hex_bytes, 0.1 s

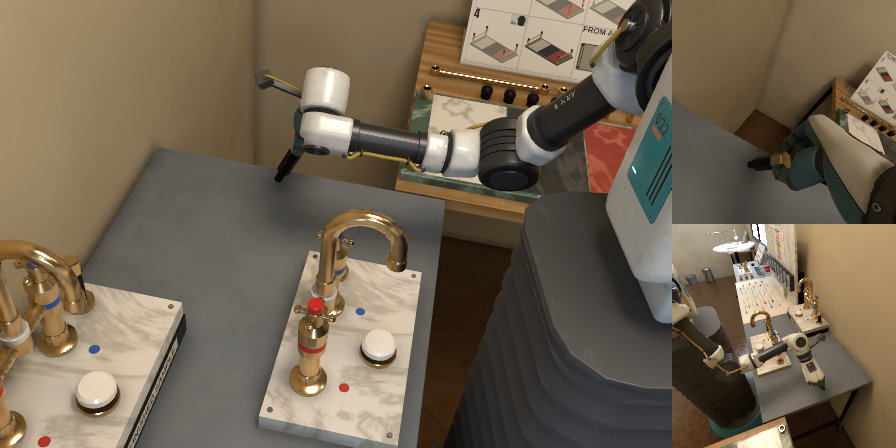R -2 828 1094, -20 98 3, 15 0 99, 10, tips 14 30 124, 15 65 125, 6 44 66, -10 42 59, -21 40 53. Base. Camera 938, 6 69 73, 100 -8 0

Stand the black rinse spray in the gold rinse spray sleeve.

7F47E87BA81C8747A9FFF800800800800800800800800800800800800800800800800800800
